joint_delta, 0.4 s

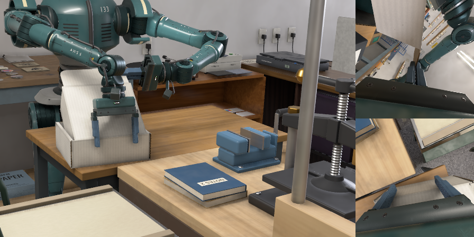R joints 93 5 -114 45 101 -65 -138, 651 -82 73, 22 -1 -98, -4 -100 0, 100. L joints 73 45 -89 97 -2 42 14, 452 4 219, -7 -100 1, 49 -3 87, 2. Torso joints 419. Base. Camera 2058 -593 561, -86 43 -27, 44 90 4

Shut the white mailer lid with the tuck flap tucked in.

R499500500499500500499500 L468506526514460484401498
